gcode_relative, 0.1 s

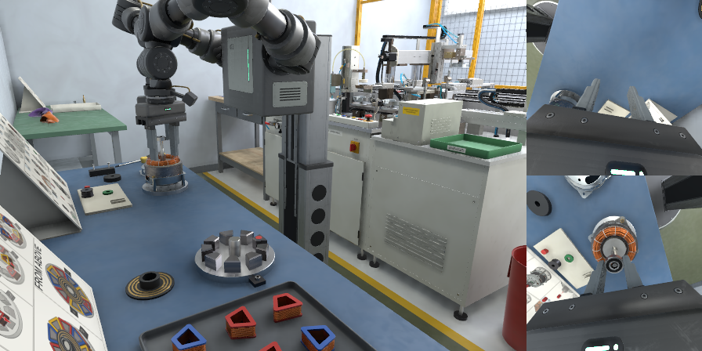R 405 19 167, -1 0 -100, -99 17 1, 30. L 441 269 174, 1 0 -100, 89 46 1, 50. Base. Camera 596 1175 390, -40 -87 -30, -91 42 -1

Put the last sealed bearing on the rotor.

T1 G91 G1 X-0.4 Y-0.1 Z-7.1 A0.0 B0.0 C0.0 S0.1
